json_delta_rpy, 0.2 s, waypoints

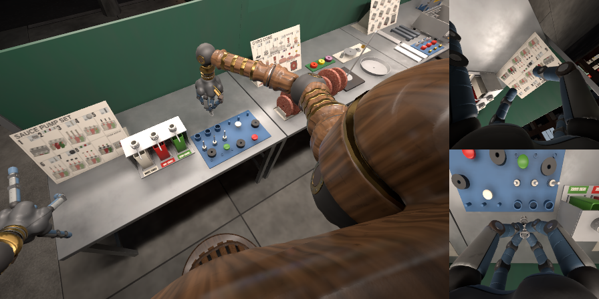R 761 -313 1027, 0 -1 -100, 68 73 0, 16, tips 0 -16 179, 18 0 179, 0 20 179, -18 0 179. L 570 439 1082, 75 2 -66, -3 100 0, 57, tips 0 39 179, 146 0 158, 0 -38 179, -145 0 158. Base. Camera 96 -31 1772, 45 -25 -86, -48 -88 0

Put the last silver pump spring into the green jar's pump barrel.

{"right": {"position": {"x": 0.3, "y": 49.2, "z": 15.2}, "rotation": {"roll": 0.3, "pitch": 0.2, "yaw": 0.1}, "grip": 0.01, "thumb": {"thumb_x": 0.0, "thumb_y": 6.5, "thumb_z": -2.9}, "index": {"index_x": -8.7, "index_y": 0.5, "index_z": -4.7}, "middle": {"middle_x": -0.5, "middle_y": -10.0, "middle_z": -4.9}, "ring": {"ring_x": 10.0, "ring_y": 0.0, "ring_z": -5.0}}, "left": {"position": {"x": -0.1, "y": -0.1, "z": 0.3}, "grip": 0.30, "thumb": {"thumb_x": 0.0, "thumb_y": 0.2, "thumb_z": 0.1}, "index": {"index_x": 0.0, "index_y": 0.0, "index_z": 0.2}, "middle": {"middle_x": 0.0, "middle_y": -0.3, "middle_z": 0.1}, "ring": {"ring_x": -1.3, "ring_y": 0.0, "ring_z": -0.5}}, "base": {"forward": 0.0, "left": 0.1, "turn_left": 0.0}}
